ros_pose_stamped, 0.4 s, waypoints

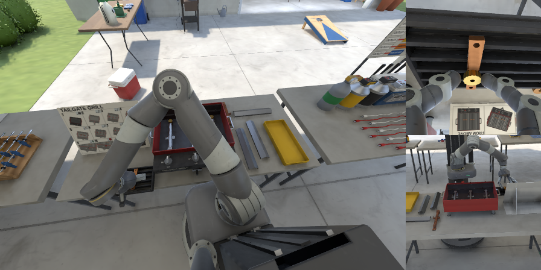R 324 436 60, 43 2 -90, 10 99 6, 28, tips 0 -31 175, 30 122 159, 0 21 176, -30 123 158. Base. Head -15 55. Camera 10 138 773, 55 -15 -82, -26 -97 0
pose: {position: {x: 0.3236, y: 0.4361, z: 0.0597}, orientation: {x: 0.054, y: 0.974, z: 0.021, w: 0.220}}
gripper: {position: 0.0283}
thumb: {thumb_x: 0.0000, thumb_y: -0.0306, thumb_z: 0.1750}
index: {index_x: 0.0303, index_y: 0.1220, index_z: 0.1595}
middle: {middle_x: 0.0000, middle_y: 0.0210, middle_z: 0.1763}
ring: {ring_x: -0.0303, ring_y: 0.1232, ring_z: 0.1582}
base: {forward: 0.0000, left: 0.0000, turn_left: 0.000}
head: {pan: -0.263, tilt: 0.960}

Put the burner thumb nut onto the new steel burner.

pose: {position: {x: 0.3216, y: 0.4366, z: 0.0557}, orientation: {x: 0.057, y: 0.974, z: 0.021, w: 0.218}}
gripper: {position: 0.0352}
thumb: {thumb_x: 0.0000, thumb_y: -0.0296, thumb_z: 0.1760}
index: {index_x: 0.0303, index_y: 0.1245, index_z: 0.1571}
middle: {middle_x: 0.0000, middle_y: 0.0285, middle_z: 0.1786}
ring: {ring_x: -0.0303, ring_y: 0.1250, ring_z: 0.1572}
base: {forward: 0.0000, left: 0.0000, turn_left: -0.001}
head: {pan: -0.265, tilt: 0.959}
